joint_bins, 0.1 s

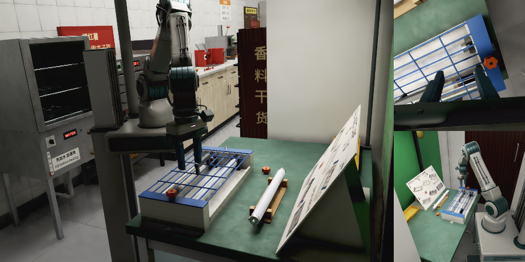R joints 53 38 -23 95 18 51 138, 252 -510 148, 0 0 -100, -66 -75 0, 50. Torso joints 570. Base. Camera 360 -1363 485, -9 96 -28, 99 8 -7

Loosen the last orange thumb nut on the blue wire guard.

129 135 118 121 138 132 158 116 128 128 128 128
